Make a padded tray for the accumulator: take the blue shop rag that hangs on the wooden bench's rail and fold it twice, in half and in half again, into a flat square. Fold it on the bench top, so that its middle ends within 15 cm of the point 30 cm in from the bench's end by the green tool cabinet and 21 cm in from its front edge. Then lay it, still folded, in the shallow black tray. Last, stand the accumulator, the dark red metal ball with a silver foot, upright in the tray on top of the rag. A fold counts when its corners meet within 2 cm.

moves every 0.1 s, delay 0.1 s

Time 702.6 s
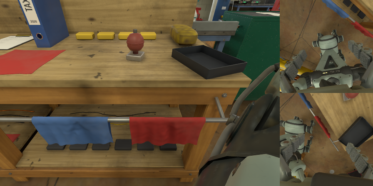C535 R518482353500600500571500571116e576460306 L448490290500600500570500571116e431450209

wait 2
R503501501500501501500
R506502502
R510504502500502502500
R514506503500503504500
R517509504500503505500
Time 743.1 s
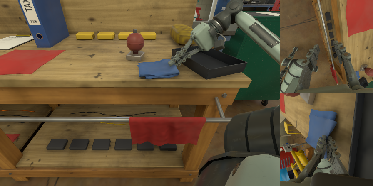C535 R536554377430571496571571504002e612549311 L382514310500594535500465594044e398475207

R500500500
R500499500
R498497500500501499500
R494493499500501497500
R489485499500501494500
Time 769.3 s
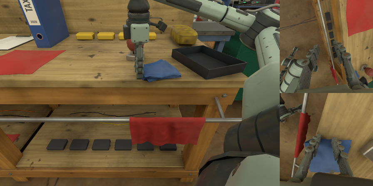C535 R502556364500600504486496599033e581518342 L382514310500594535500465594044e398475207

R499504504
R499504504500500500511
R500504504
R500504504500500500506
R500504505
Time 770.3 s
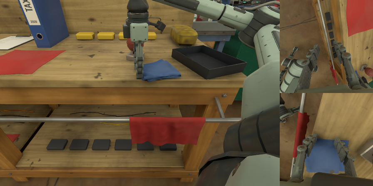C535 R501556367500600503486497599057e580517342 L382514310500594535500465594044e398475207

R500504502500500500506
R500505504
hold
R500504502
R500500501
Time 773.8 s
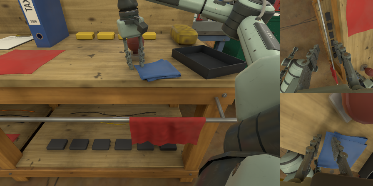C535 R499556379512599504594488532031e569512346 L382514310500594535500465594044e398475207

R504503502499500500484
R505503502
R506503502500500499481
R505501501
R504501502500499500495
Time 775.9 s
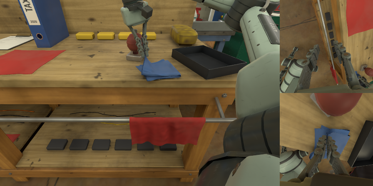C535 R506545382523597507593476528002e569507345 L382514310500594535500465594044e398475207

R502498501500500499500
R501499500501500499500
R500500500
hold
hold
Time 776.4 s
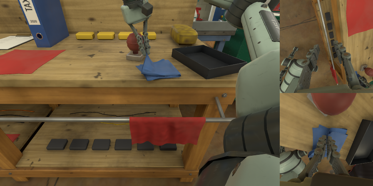C535 R508543382525596508593474527002e568505345 L382514310500594535500465594044e398475207

R499501500500499499500
R497503500501498497500
R495505499503497493500e489493502
R492507499504496490500e483489502
R490507499505495488500e478487502
R490509498505494486500e475487502
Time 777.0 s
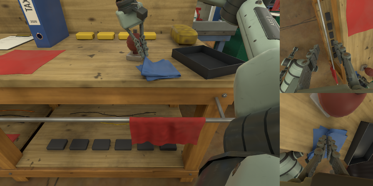C535 R505546382534593512588464530002e564502345 L382514310500594535500465594044e398475207

R491510498504495487500e476490502
R492511499504496490500
R494512500503497493500
R497512500501498496500
R499512499
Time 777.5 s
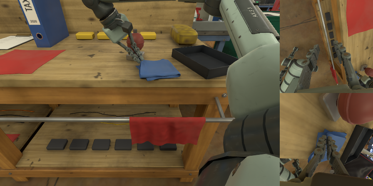C535 R501551381552582523576443533002e552498347 L382514310500594535500465594044e398475207

R500511499
R500507500
R500504500
hold
R500502501
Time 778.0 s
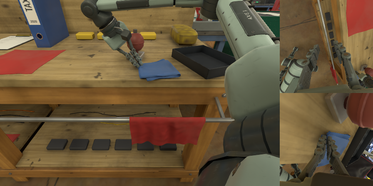C535 R500556381552582523575443533002e551500347 L382514310500594535500465594044e398475207

R501502503500503500500
R503502504500506500500
R504502505500507500500
R504502505500508500500
R504502505500508500500
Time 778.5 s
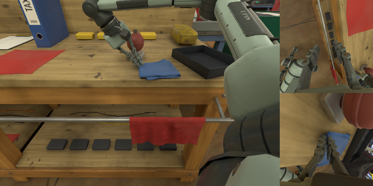C535 R501556383554582519577443527002e550501348 L382514310500594535500465594044e398475207

R504502505500507500500
R503502503500504500500
hold
R501500501e499496499
R501498501e499494498
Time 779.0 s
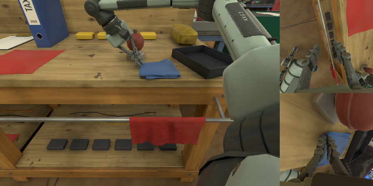C535 R503556384556582514579443521002e549501348 L382514310500594535500465594044e398475207

R502494500500501501500e502494498
R503490498500501502500e505493497
R505486497499500504500e511493496
R507485497498500505500e515494495
R508486497498500505500
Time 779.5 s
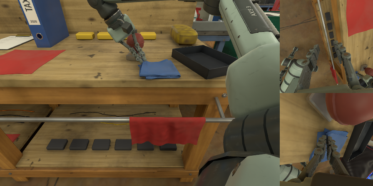C535 R504551383552584513582446521002e552498346 L382514310500594535500465594044e398475207

R508488497499500505500
R506491498499500504500
R503494499
hold
R500500500500500500500
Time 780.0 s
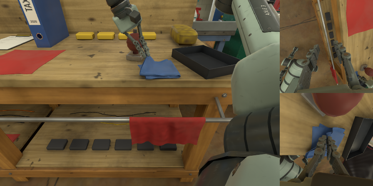C535 R507546382546588512585453522002e559497345 L382514310500594535500465594044e398475207

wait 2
R499501499
R497504499500500499500
R495508499501499498500
R494511499501499497500e491497501
R494512499501499497500
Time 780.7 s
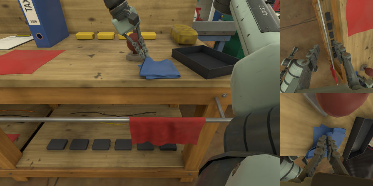C535 R506548382547587512584451522002e557497345 L382514310500594535500465594044e398475207

R495511499501500497500
R497509499
R498505500500500499520
R500501500
hold
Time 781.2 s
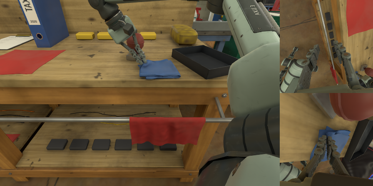C535 R504553381551585514582447522002e553497346 L382514310500594535500465594044e398475207

R502499501
R503498501
hold
hold
R499498500
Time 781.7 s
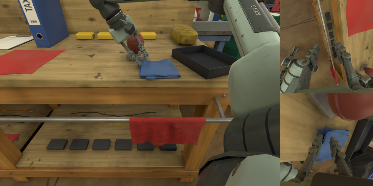C535 R505552382551585514582447522022e554497346 L382514310500594535500465594044e398475207

R498496499
R495492498
R493489498
R493488496499500503500
R494489494499500506509
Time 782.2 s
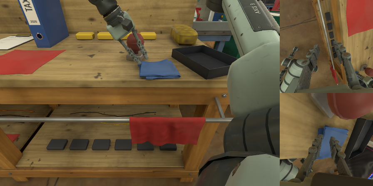C535 R503549381551585514582447522022e553496345 L382514310500594535500465594044e398475207

R496490492498501510500
R497491490497502513500
R499492488496502515500
R500493487496502516500
R499494489496502516500
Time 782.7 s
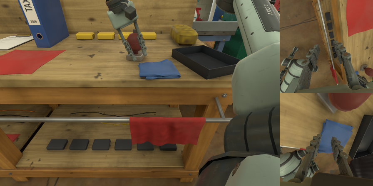C535 R501544376533594509591465522031e561497344 L382514310500594535500465594044e398475207

R499495491496502513500e521506495
R500496493497501509500
R500498495498501505500
R500499498499500502500
R500500500
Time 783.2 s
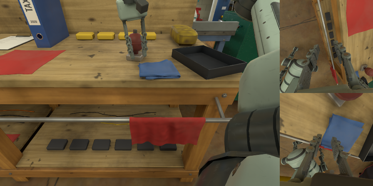C535 R501541371513599503597487521031e571501342 L382514310500594535500465594044e398475207

R500500500500500500500
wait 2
R501503501500502500500
R501506502500504500500
R503510503500507500500
R504514504500510500500
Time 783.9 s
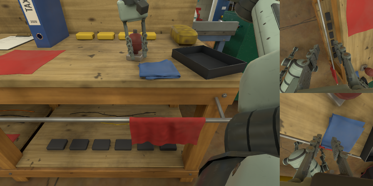C535 R501542372512599502598487518031e572501342 L382514310500594535500465594044e398475207

R504517505500510500500
R503518504500509500500
R502517502500506500500
R501516501500503500500
R501514500
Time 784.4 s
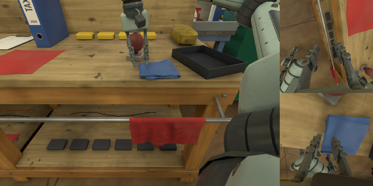C535 R503551374513599500599487502031e573505343 L382514310500594535500465594044e398475207

R500511500
R500507500
R501504500500500500492
R502504500
R504503500500500500484
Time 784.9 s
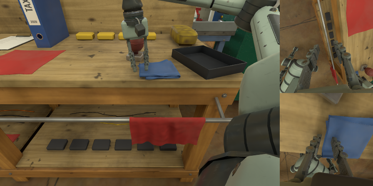C535 R503556374512599500599488501031e574507343 L382514310500594535500465594044e398475207

R506503500
R507503500499500499478
R506502500
R504501500500500500495
R504501500
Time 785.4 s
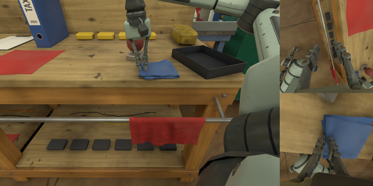C535 R505556374512599500599488501008e576508342 L382514310500594535500465594044e398475207

R503500500
R502500501
hold
hold
R500499500
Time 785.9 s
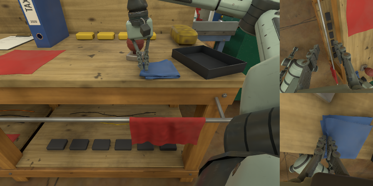C535 R507556374512599500599488501003e577509342 L382514310500594535500465594044e398475207

R500497500
R500495500
R501492500
R503488500500499502500e504497497
R506484500500499504500e509499495
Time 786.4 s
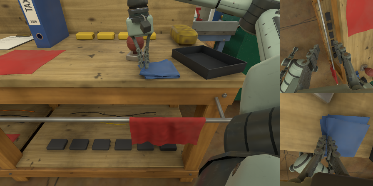C535 R507554374512599500599488501003e577508342 L382514310500594535500465594044e398475207

R508482500500499505500e512502494
R508483500500499506500
R508485500500499506500
R506489500500499504500
R503494500
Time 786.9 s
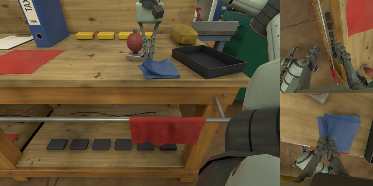C535 R511544374501600500600499503003e583509339 L382514310500594535500465594044e398475207

R501497500
hold
hold
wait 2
R502498500500499503500
R505495501499499505500
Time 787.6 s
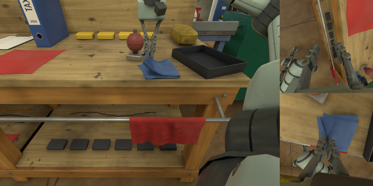C535 R512543374501600500600499503003e584510339 L382514310500594535500465594044e398475207

R511491501499500509500
R515487501500501513500
R519483502500500516500
R521481502499500517500
R522480502499500518500
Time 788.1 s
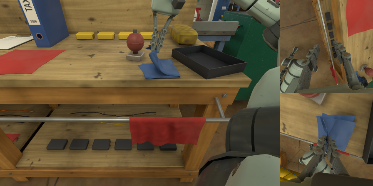C535 R518537375481598500598519504003e593518334 L382514310500594535500465594044e398475207

R522480503499500518500
R521479503499499518500
R520478503499499518500
R520477502499498518500
R519477502499498518500
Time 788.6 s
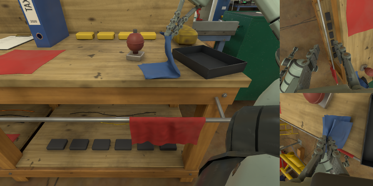C535 R530525376448585498585552504003e601530328 L382514310500594535500465594044e398475207

R518476503499498518500
R518475503499498517500
R517474503500499514500
R515473504500499511500
R512471504500499509500
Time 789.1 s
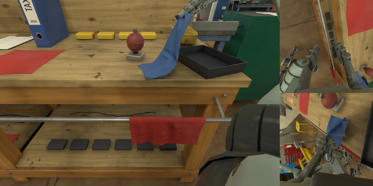C535 R540511378423564494564577505003e603535326 L382514310500594535500465594044e398475207

R511470504499500507500
R510472503499500505500
R508476502500500504500
R505483502500500503500
R503490502500500502500
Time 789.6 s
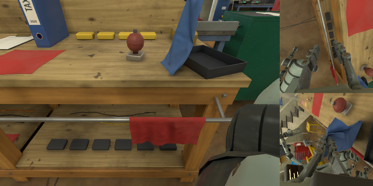C535 R547496379416553493553585505003e601528328 L382514310500594535500465594044e398475207

R501496501
R501499500
hold
R500500500
hold
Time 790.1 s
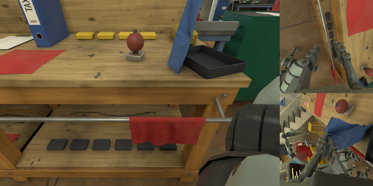C535 R548493380415552492552585505003e600526329 L382514310500594535500465594044e398475207

hold
hold
hold
hold
hold
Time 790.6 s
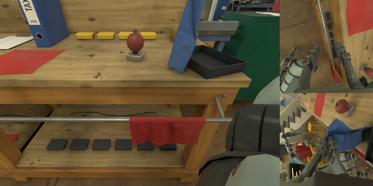C535 R548493380415552493552585505003e600526329 L382514310500594535500465594044e398475207

hold
hold
hold
hold
hold
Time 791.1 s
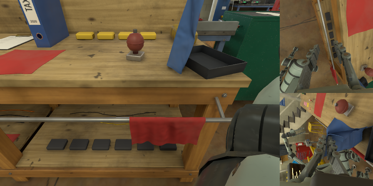C535 R548493380415552492552585505003e600526329 L382514310500594535500465594044e398475207

hold
hold
hold
hold
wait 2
R498502500
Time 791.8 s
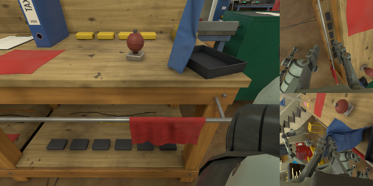C535 R548493380415552493552585505003e600526329 L382514310500594535500465594044e398475207

R495505500
R491509500
R488512499500500499500
R483516498500499498500
R480518498500499497500
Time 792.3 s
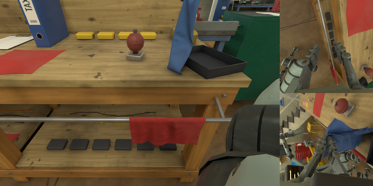C535 R543498380416553492553585506003e601529328 L382514310500594535500465594044e398475207

R479519499500499497500
R478519499500499497500
R477519498500498497500
R477519497500498497500
R478519498500499496500
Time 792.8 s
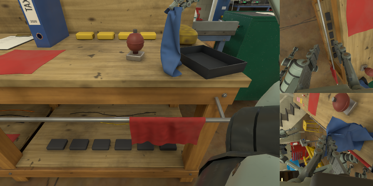C535 R530509378419558490558581507003e602531327 L382514310500594535500465594044e398475207

R477518498500499496500
R476518497501499496500
R476518497501500495500
R477518498501500495500
R477517498501499495500
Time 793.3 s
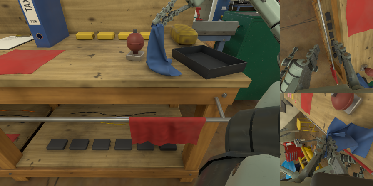C535 R517519377425565490565576509003e602531327 L382514310500594535500465594044e398475207

R479516498501499495500
R482514498500500496500
R488509499500500498500
R493505499500500499500
R497502499
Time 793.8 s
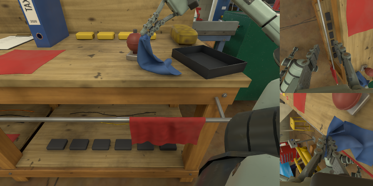C535 R508526376430571490570571510003e600528329 L382514310500594535500465594044e398475207

hold
hold
hold
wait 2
R498501500501500498500
R495503500501500495500
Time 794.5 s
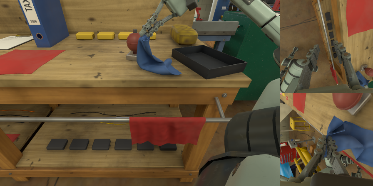C535 R507526376430571490570571510003e600528329 L382514310500594535500465594044e398475207

R491505499501500492500
R488507499501501489500
R485509499502501485500
R483511499502501483500
R482511499502501483500e477474513
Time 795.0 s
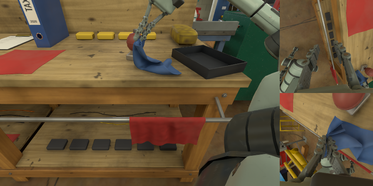C535 R501530375446584493583554511003e594522334 L382514310500594535500465594044e398475207

R482511499502501483500
R482510499503501483500
R482511498502501483500
R483511499502501484500
R483511499502501483500
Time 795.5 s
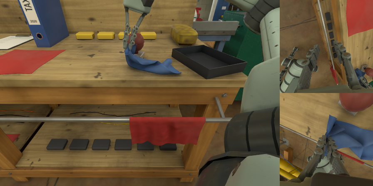C535 R491536375476597497596524511003e579508341 L382514310500594535500465594044e398475207

R483511499502501483500
R483511498502501483500
R484512499502501483500
R483512499502501484500
R483512499502500484500
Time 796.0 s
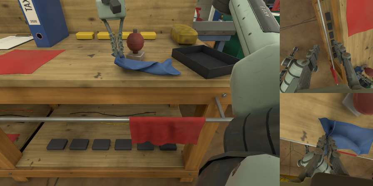C535 R482543374509600500599491510003e558497345 L382514310500594535500465594044e398475207

R484512499502500484500e455489500
R484512498502501484500
R484512499502501485500
R486513500501501487500
R488511499501501490500
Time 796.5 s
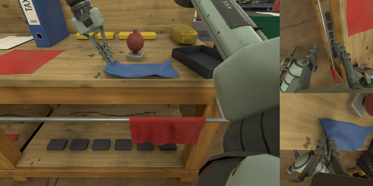C535 R473549373538592503592462508003e533493345 L382514310500594535500465594044e398475207

R491508499501500493500
R495504500501500496500
R498502500
hold
R500500500
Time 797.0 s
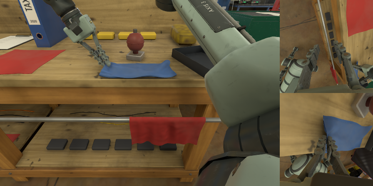C535 R469553373547588503588453506003e522495344 L382514310500594535500465594044e398475207

hold
hold
R498500500
R495500500500500501500
R491500501500500502500
R487500502500501503500
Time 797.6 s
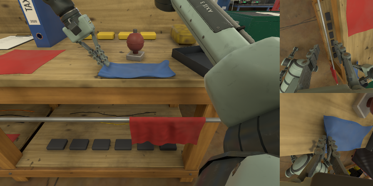C535 R469553373546589504588454506003e521495344 L382514310500594535500465594044e398475207

R485500502500501504500
R486500501500501503500
R490500500500501502500
R494500500500500502500
R497499500
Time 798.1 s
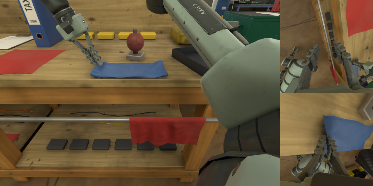C535 R461552374541591502591459505003e516496343 L382514310500594535500465594044e398475207

hold
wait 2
R501500501500500500519
R502500501
R503499500
hold
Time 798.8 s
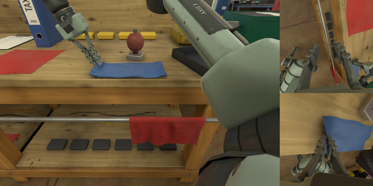C535 R461552374541591503591459505003e516496343 L382514310500594535500465594044e398475207

R501499500
hold
R500498500
R499495500
R496490500e494494496
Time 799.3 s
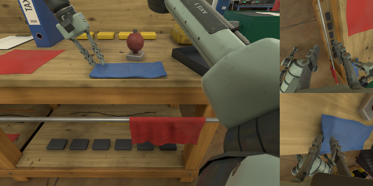C535 R462552374541591503591459505022e517496343 L382514310500594535500465594044e398475207

R496486500e495492495
R502481499500501503500e506491498
R510478500500501506540e521490501
R523477501499501509540e538490504
R533479502499501511540
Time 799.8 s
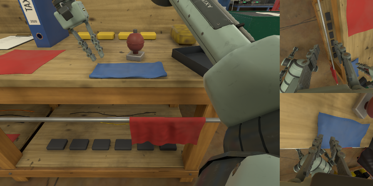C535 R463543374537593502593463505022e520492342 L382514310500594535500465594044e398475207

R542486503499501512540
R546493504499501511540
R549499504499501510540
R550503504499501510500e563518496
R551505505499501510500e560522493
